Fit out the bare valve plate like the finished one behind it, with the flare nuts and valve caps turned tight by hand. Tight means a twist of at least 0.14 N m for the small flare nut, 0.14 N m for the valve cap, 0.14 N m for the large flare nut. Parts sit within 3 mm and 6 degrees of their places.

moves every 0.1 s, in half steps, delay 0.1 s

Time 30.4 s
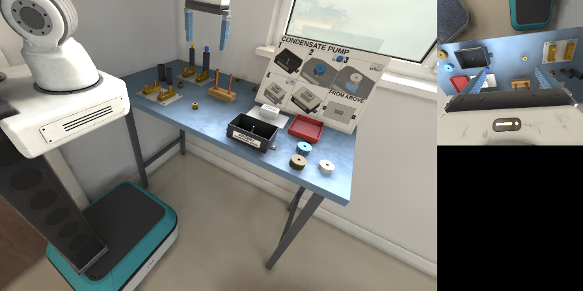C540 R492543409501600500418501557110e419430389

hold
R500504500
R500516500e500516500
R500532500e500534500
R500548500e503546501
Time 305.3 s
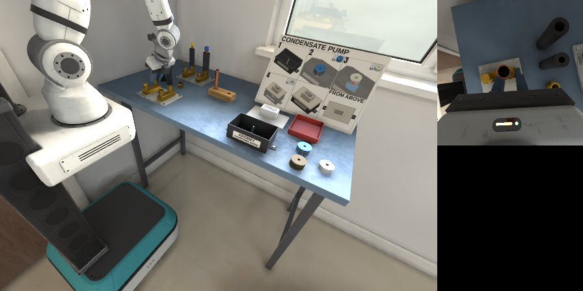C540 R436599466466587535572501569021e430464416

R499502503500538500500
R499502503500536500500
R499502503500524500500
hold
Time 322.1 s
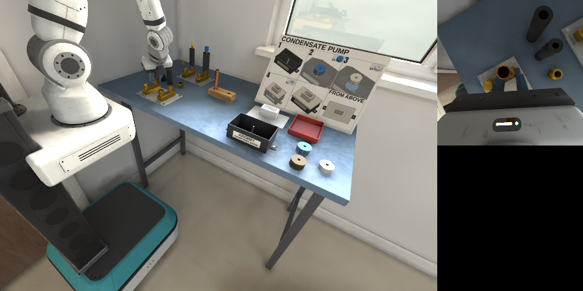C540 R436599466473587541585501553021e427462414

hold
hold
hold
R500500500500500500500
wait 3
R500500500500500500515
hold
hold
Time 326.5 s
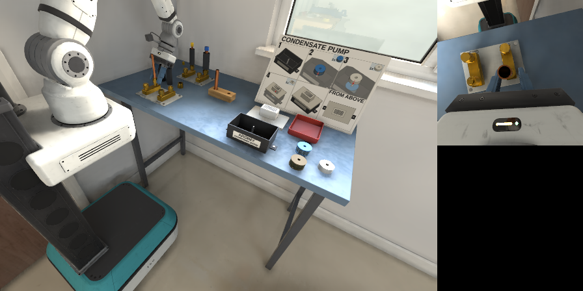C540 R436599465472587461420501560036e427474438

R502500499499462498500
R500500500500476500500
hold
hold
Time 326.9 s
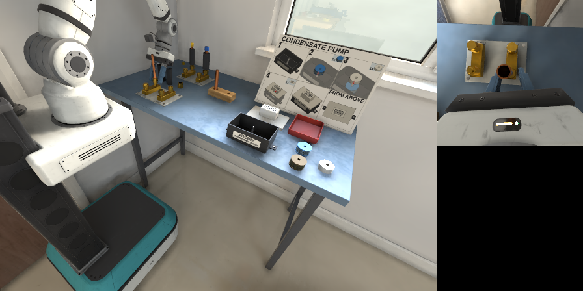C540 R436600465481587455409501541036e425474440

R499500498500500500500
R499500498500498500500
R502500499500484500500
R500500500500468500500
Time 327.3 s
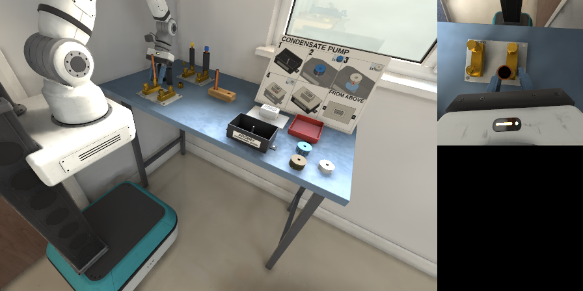C540 R436600465482587455408501540036e424474440

R500500500500460500500
R500500500500460500500
R502498499500460500500
R500498500499460498500
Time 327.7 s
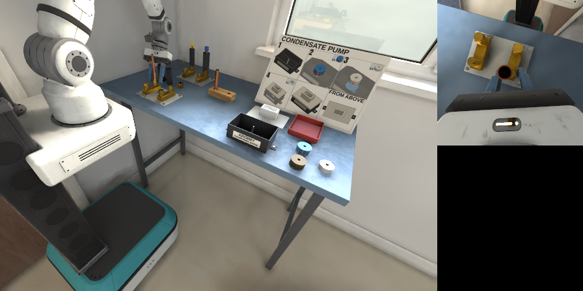C540 R436600465496587452400501510036e420474441

R500498500499460498500
R500500500500460500500
R500498500500460500500
R500498500500460500500
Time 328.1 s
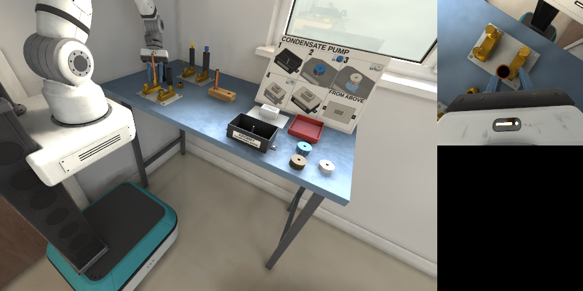C540 R436599465510587452402501481036e416473441

R501498502500460500500
R503498501502460499500
R502500499502460499500
R502500499500460500500
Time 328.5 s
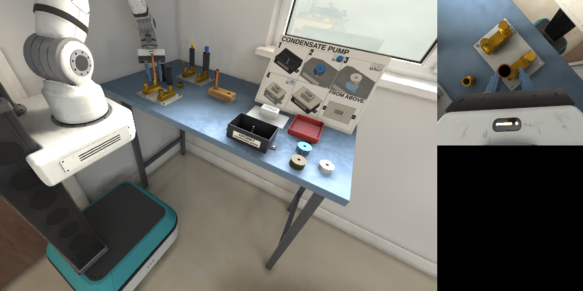C540 R436599465522587457410502457036e412471439

R500500500500460500500
R501498502500460500500
R500498500500460500500
R500500500500460500500
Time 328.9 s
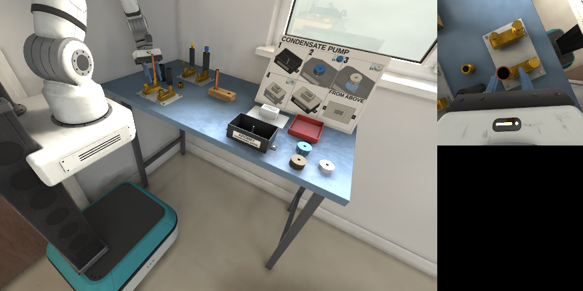C540 R436599465535587466428501431036e409469437

R500500500500460500500
R502500499500460500500
R501500502500460500500
R501500502500460500500
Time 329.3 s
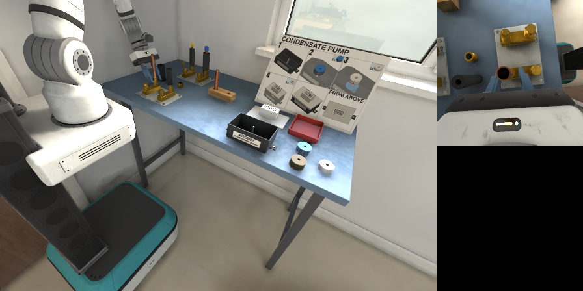C540 R436599464542587476448501415036e406467434

R500500500502460499500
R500500500502458499500
R498500501500460500500
R498500501500460500500
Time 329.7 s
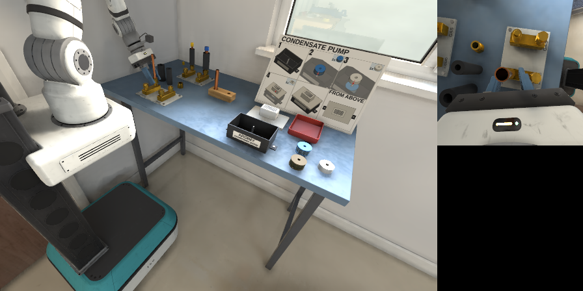C540 R437599465548587489475502403036e405465430

R500500500500460500500
R500498500500462500500
R500498500500476500500
hold
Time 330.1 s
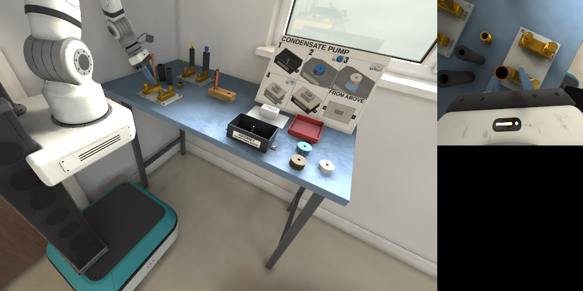C540 R437599465549587503503502400036e404463426

hold
hold
R503498501500500500496
hold
R501498502500500500496
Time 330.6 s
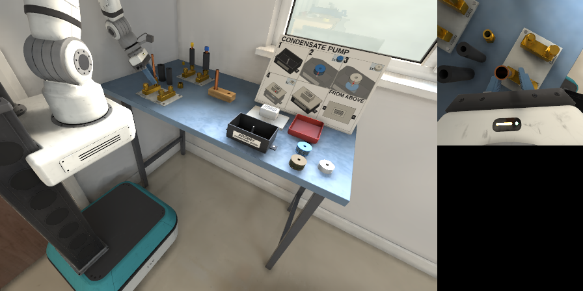C540 R437599465549587503503502400032e404463426

hold
R500500500500500500496
hold
R500500500500500500496
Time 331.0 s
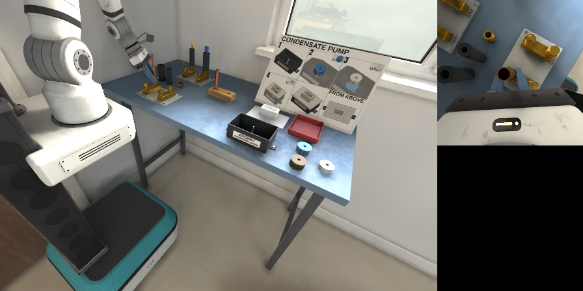C540 R437599465549587503503502400025e404463426

hold
R500498500500500500496
hold
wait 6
R500498500500510500500
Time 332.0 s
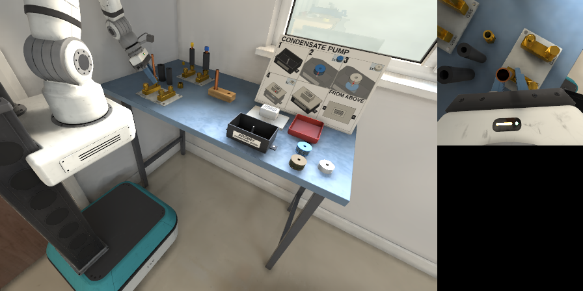C540 R437599465548587503503502400021e404463426

R500498500500524500500
R500500500500536500500
R500500500502540499500
R500500500502540499500
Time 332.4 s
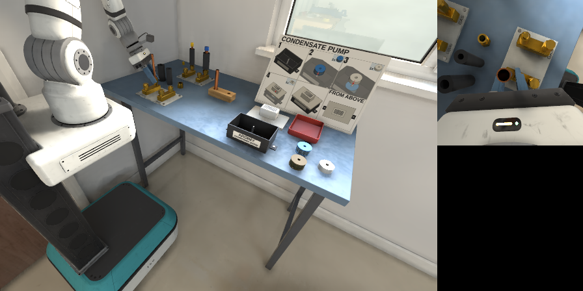C540 R437599465548587490478501402021e405464429

R500502500502540499500
R500502500502540499500
R500502500500540500500
R501502502500542500500
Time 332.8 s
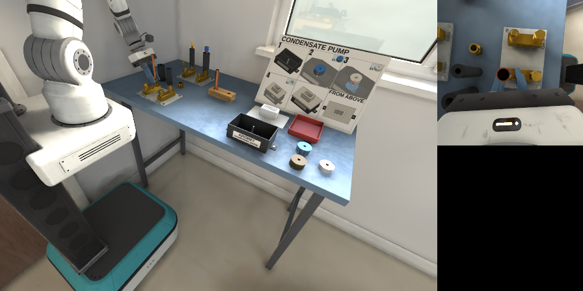C540 R437599464544587479455501411021e406466433

R501502502502542499500
R501502502502540499500
R501502502502540499500
R501500502502540499500
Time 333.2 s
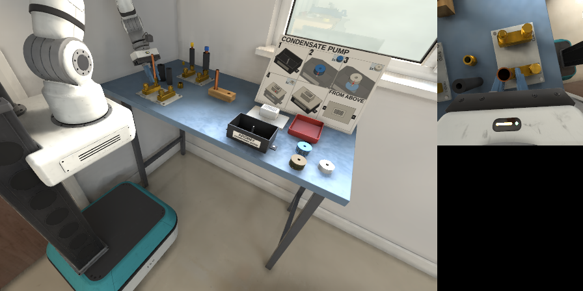C540 R436599464536587467431501428021e408469436

R501502502502540499500
R501502502502540499500
R501502502502540499500
R501502502502540499500
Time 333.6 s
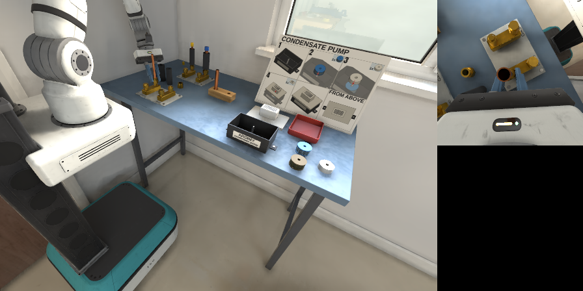C540 R436599464525587458413501450021e412471439

R501500502502540499500
R501502502500540500500
R501502502500540500500
R501502502502540499500
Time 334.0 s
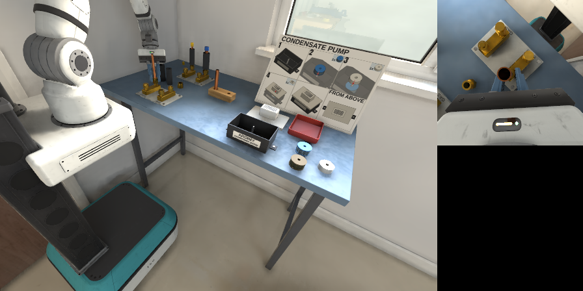C540 R436599464510587452402501481021e416472440

R501502502502540499500
R502502503502542499500
R502502503501542497500
R502500503502540499500
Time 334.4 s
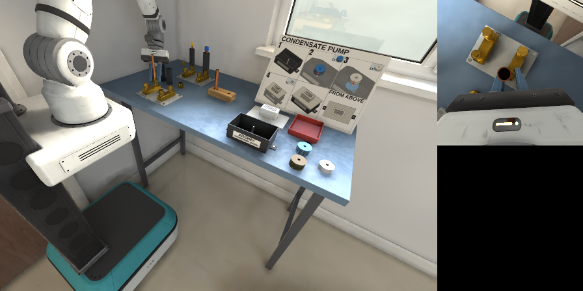C540 R435599465498587451400501506021e420473441

R502502503502540499500
R502502503500540500500
R502502503499540498500
R502502503501540497500
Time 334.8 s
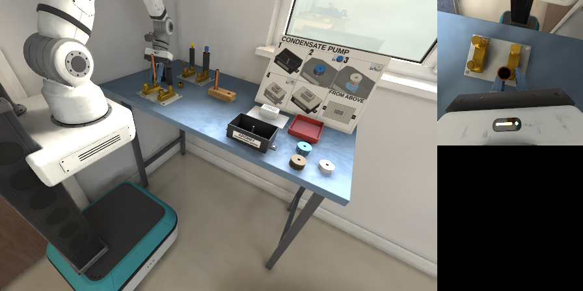C540 R435599465484587453406501534021e424474440

R502502503502540499500
R502502503502532499500
R504502503502518499500
hold
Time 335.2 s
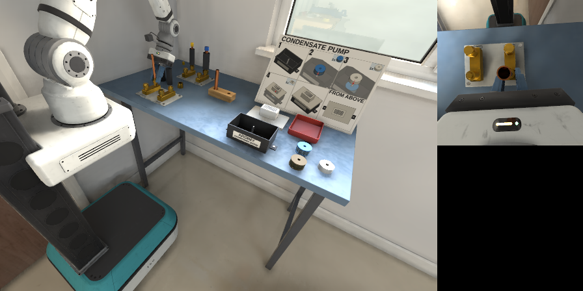C540 R435599465474587458416501554021e427474439

hold
R504500503501502497500
R504502503501516497500
R502502503502530499500
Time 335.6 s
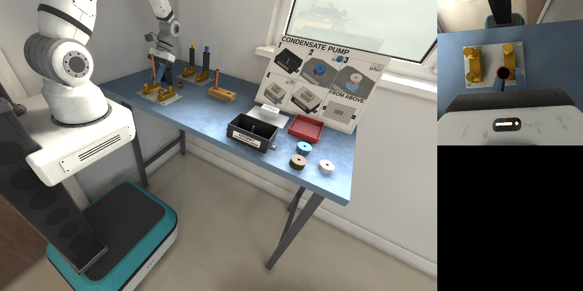C540 R435599465473587459418501557021e427474438

R502502503502538499500
R502502503502540499500
R504502503500542500500
R504502503500542500500
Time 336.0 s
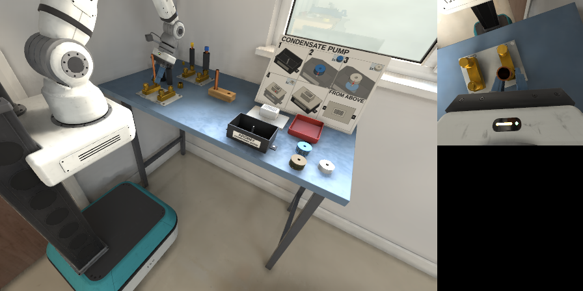C540 R435599465462587469437501578021e430473436

R504502503501540497500
R504502503501540497500
R504502503501540497500
R504502503500542500500
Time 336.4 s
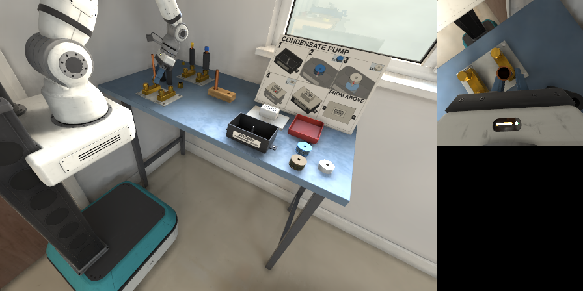C540 R435599466455587480461501592021e432472432

R504502503500542500500
R504500503499542498500
R504502503501540497500
R504502503501540497500
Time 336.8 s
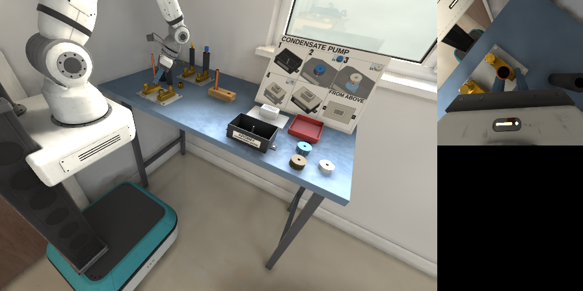C540 R435599466451587494490501599021e434470428

R504502503499540498500
R504502503499542498500
R504502503499542498500
R504502503500542500500
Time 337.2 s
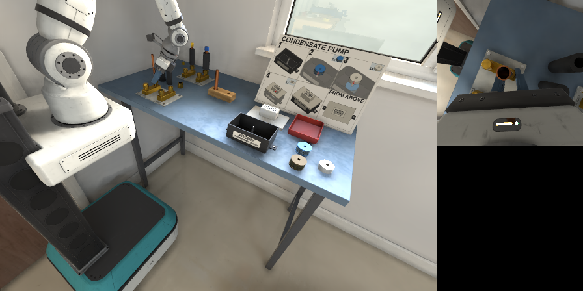C540 R436599466452587510522501598021e434468424

R504502503500540500500
R504502503499540498500
R504502503499542498500
R504502503499542498500
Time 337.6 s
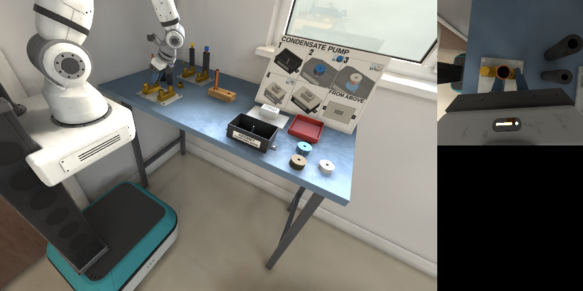C540 R436599466456587522545501589021e433466420

R503502501499542498500
R503502501499542498500
R504502500500542500500
R504502500500540500500
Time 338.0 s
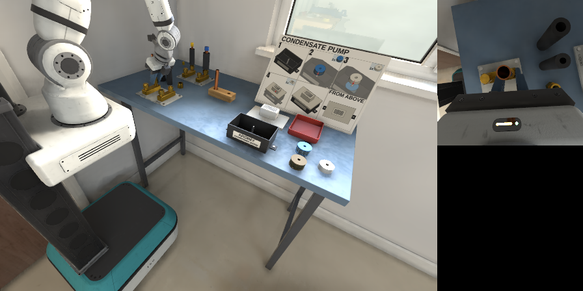C540 R436599466465587535572501570021e430464417

R503502501499540498500
R504502500497538499500
R504502500497524499500
hold
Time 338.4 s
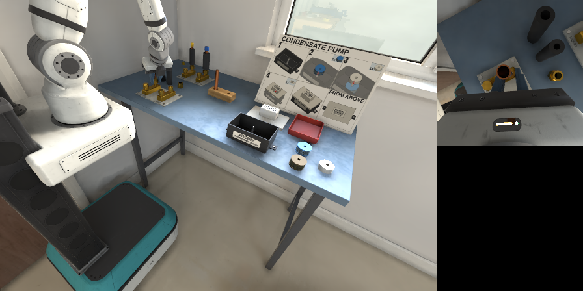C540 R436599466473587541584501554021e428462415

hold
R500500500500500500500
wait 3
R500500500500500500514
hold
hold
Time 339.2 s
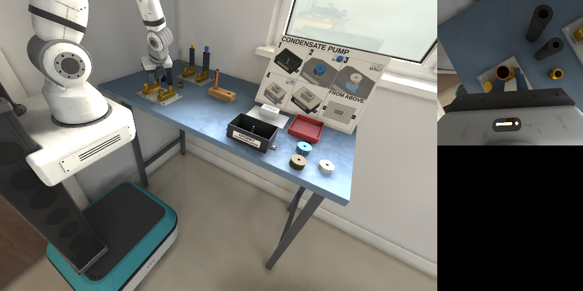C540 R436599466473587541585501553022e428462415

hold
hold
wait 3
R502502499
R502502499500502500500
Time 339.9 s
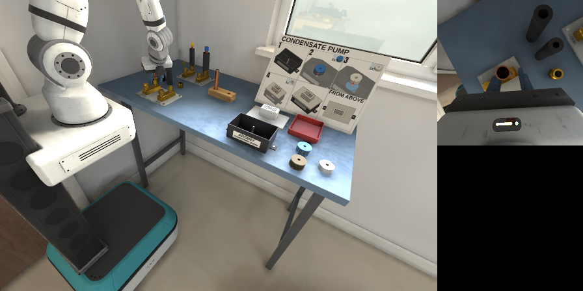C540 R436600466473587541585501553035e428462415

hold
hold
R500500500500484500500
R502502499500468500500
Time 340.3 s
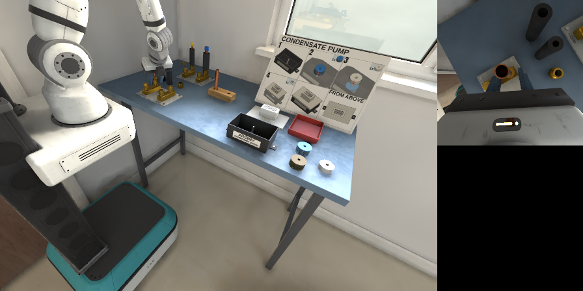C540 R437600466472587541583501556035e428463415

R502502499500460500500
R500500500500460500500
R497500499499460498500
R499500498499460498500
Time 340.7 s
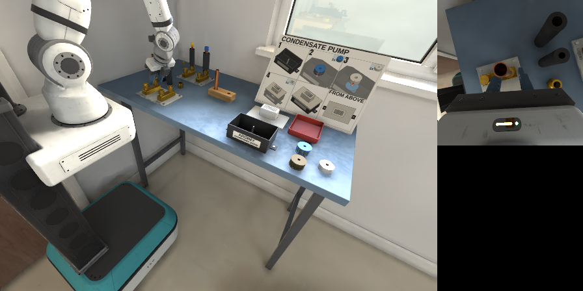C540 R437600466462587531564501577035e431465418

R499500498500460500500
R500500500500460500500
R498500501500460500500
R498500501500460500500
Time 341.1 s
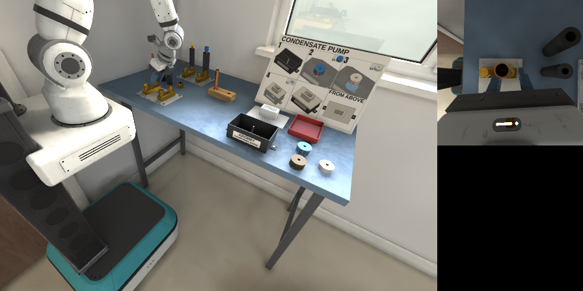C540 R436600466455587519540500592035e433467421

R499500498500460500500
R499498498500460500500
R499498498500462500500
R499500498500462500500
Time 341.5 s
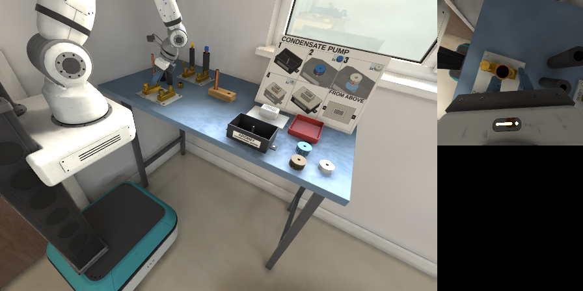C540 R436600466452587504509500600035e434469425

R501500497500460500500
R501498497500460500500
R502498499500460500500
R502500499500460500500
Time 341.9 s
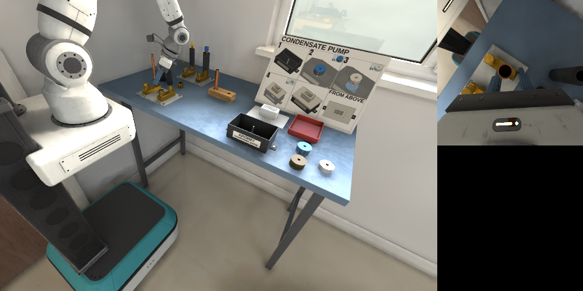C540 R436600466452587492484500599035e434471429

R500502500498460501500
R500502500499460498500
R500500500499460498500
R499498498500462500500
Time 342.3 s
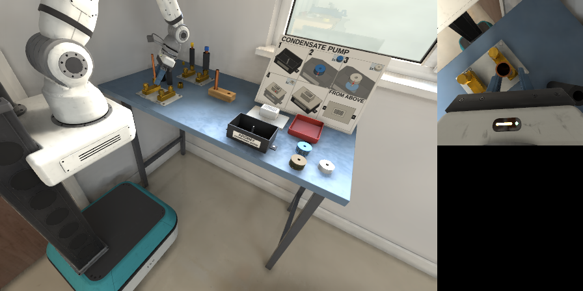C540 R436600466457588478456501590035e432472433

R499498498500462500500
R502500499500460500500
R500500500500460500500
R502500499500460500500
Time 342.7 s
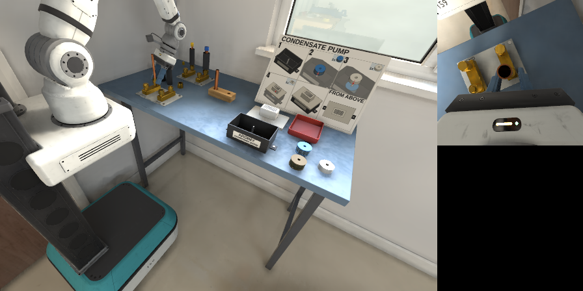C540 R436600466465587467433501574035e430474436

R500500500500460500500
R500500500500460500500
R500500500500460500500
R502500499500462500500
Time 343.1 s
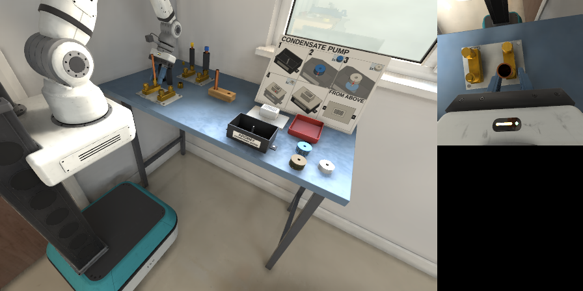C540 R436600465475587458415501552035e427474439

R501500497499462498500
R500500500499460498500
R500498500500460500500
R501498502500460500500
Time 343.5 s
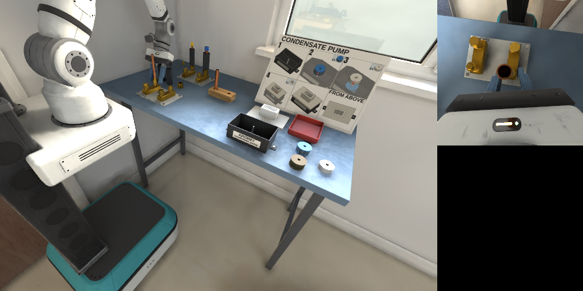C540 R436600465488587453403501526035e423474441

R502498499500460500500
R500500500500460500500
R500500500500462500500
R500500500500462500500
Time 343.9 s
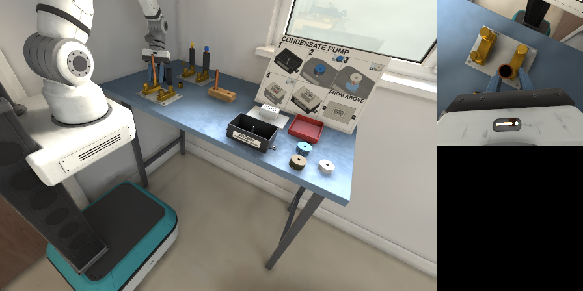C540 R436600465502587451400501498035e419474441

R500500500500460500500
R500500500500460500500
R500500500500460500500
R500500500502460499500
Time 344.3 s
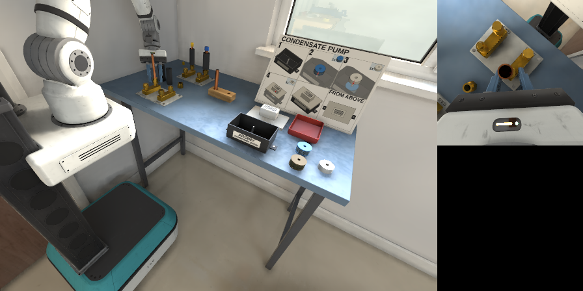C540 R436600465515587454405501470035e415472441

R501498502502460499500
R501498502499464498500
R502500499499478498500
R502500499500490500500
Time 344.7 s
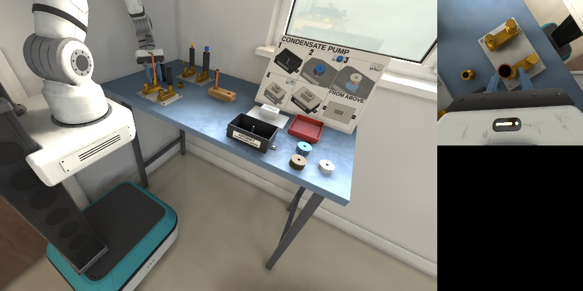C540 R436600465527587459415502448035e411471439

hold
hold
R497498499
R496496500500502500496
hold
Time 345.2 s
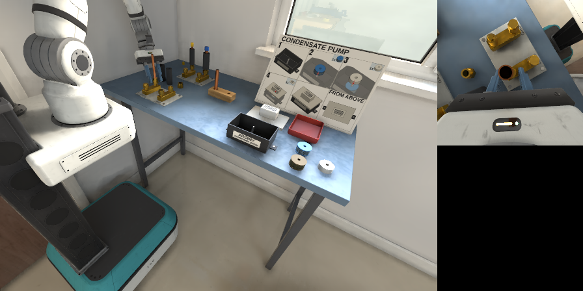C540 R436600465527587459415502447035e411470439

R498498501500500500496
R500500500500500500496
hold
hold
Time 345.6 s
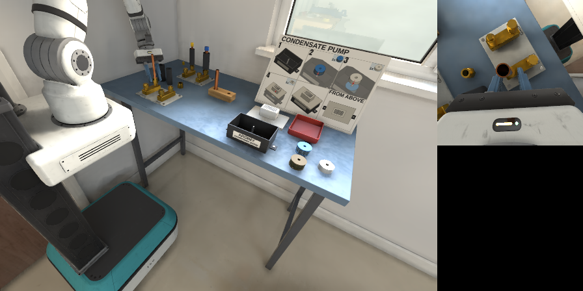C540 R436599465527587459415502447031e411470439

R500500500500500500496
R500500500500500500496
R500500500500500500496
R500498500500500500496
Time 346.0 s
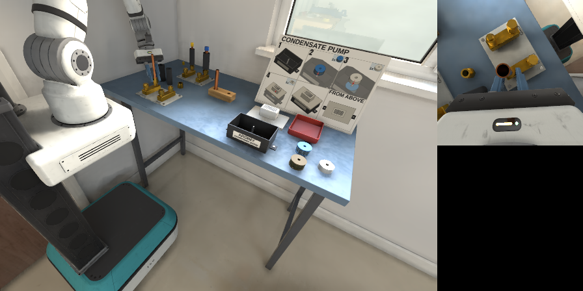C540 R436599465527587459415501448022e411471439

R500498500500500500496
hold
R500498500500500500496
R500498500500500500505
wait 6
R500498500500508500500
R500498500500522500500
R500498500500532500500
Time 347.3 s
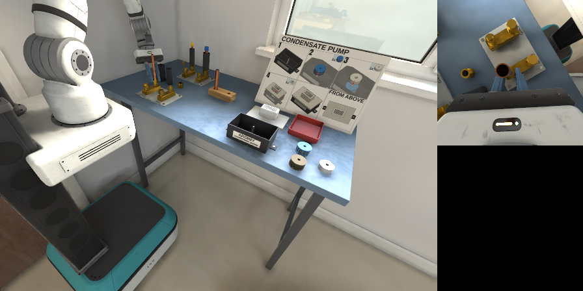C540 R436599465525587458413501451021e412471439

R500500500500536500500
R500500500500536500500
R500502500500536500500
R500502500500536500500
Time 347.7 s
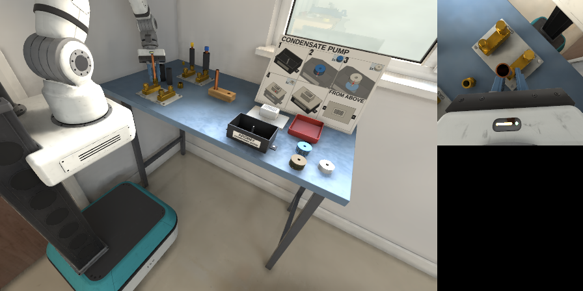C540 R436599465512587453403501477021e415472441

R500502500500536500500
R500502500500536500500
R498502501500536500500
R498502501500536500500
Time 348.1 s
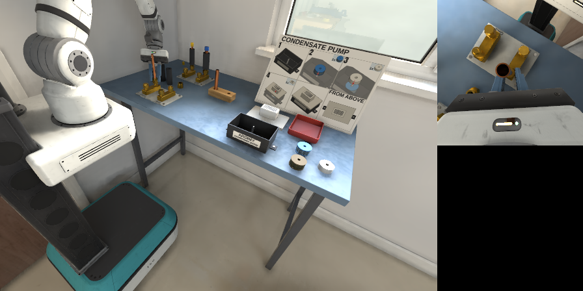C540 R435599465501587451400501500021e419474441

R498502501500538500500
R498502501500538500500
R498502501500536500500
R497502499502536499500
